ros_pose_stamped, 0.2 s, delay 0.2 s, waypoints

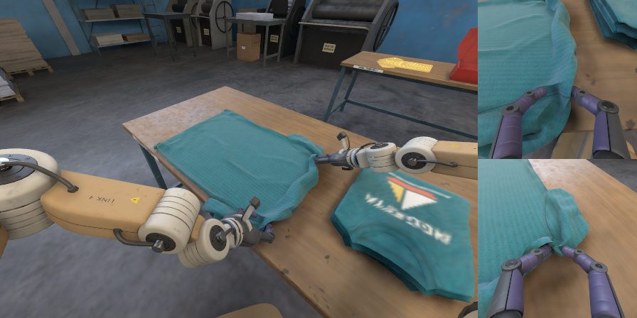R 540 -460 27, 76 9 -64, 12 -99 0, 16, tips 0 -18 145, 0 15 145. L 342 -144 31, 39 -63 -67, -85 -53 0, 35, tips 0 26 146, 0 -25 146. Base. Head -14 42. Camera 110 -23 496, 72 -18 -67, -24 -97 0
right_pose: {position: {x: 0.5405, y: -0.4604, z: 0.0266}, orientation: {x: -0.905, y: -0.055, z: -0.421, w: 0.025}}
right_gripper: {position: 0.0164}
right_thumb: {thumb_x: 0.0000, thumb_y: -0.0182, thumb_z: 0.1452}
right_index: {index_x: 0.0000, index_y: 0.0148, index_z: 0.1454}
left_pose: {position: {x: 0.3416, y: -0.1442, z: 0.0305}, orientation: {x: 0.800, y: -0.442, z: 0.355, w: 0.197}}
left_gripper: {position: 0.0350}
left_thumb: {thumb_x: 0.0000, thumb_y: 0.0262, thumb_z: 0.1456}
left_index: {index_x: 0.0000, index_y: -0.0253, index_z: 0.1465}
base: {forward: 0.0000, left: 0.0000, turn_left: 0.000}
head: {pan: -0.245, tilt: 0.731}

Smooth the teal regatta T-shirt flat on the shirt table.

right_pose: {position: {x: 0.5210, y: -0.4555, z: 0.0366}, orientation: {x: -0.905, y: -0.055, z: -0.421, w: 0.025}}
right_gripper: {position: 0.0182}
right_thumb: {thumb_x: 0.0000, thumb_y: -0.0190, thumb_z: 0.1457}
right_index: {index_x: 0.0000, index_y: 0.0158, index_z: 0.1458}
left_pose: {position: {x: 0.3323, y: -0.1420, z: 0.0503}, orientation: {x: 0.800, y: -0.442, z: 0.355, w: 0.197}}
left_gripper: {position: 0.0356}
left_thumb: {thumb_x: 0.0000, thumb_y: 0.0266, thumb_z: 0.1456}
left_index: {index_x: 0.0000, index_y: -0.0254, index_z: 0.1470}
base: {forward: -0.0001, left: -0.0001, turn_left: 0.000}
